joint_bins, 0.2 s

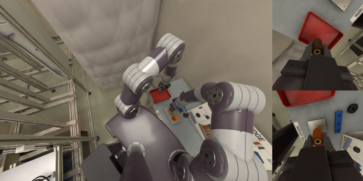R joints -33 25 35 103 0 18 -35, 343 -5 980, 0 0 -100, 93 -37 0, 38. L joints -4 24 35 101 1 20 -90, 406 167 989, 0 -1 -100, -100 4 0, 37. Torso joints 833. Base. Camera -14 48 1689, 31 33 -89, 73 -69 0

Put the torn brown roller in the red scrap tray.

128 141 133 120 128 118 128 65 128 128 128 128 128 128 128 67 128 128 128 128
